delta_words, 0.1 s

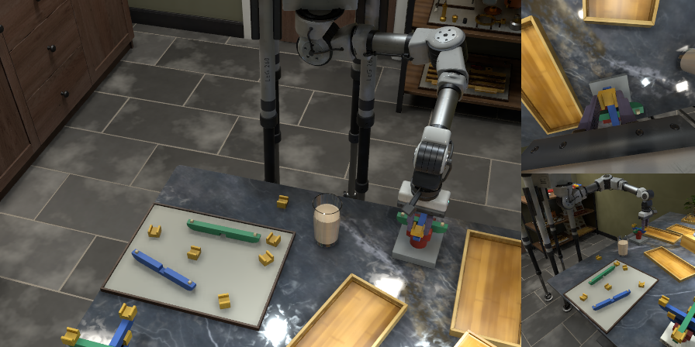R 332 1223 1121, 0 100 0, -92 0 39, 29. Base. Camera 1358, -3 68 74, 100 4 0

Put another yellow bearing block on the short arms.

R down 5 close 10 B500500500
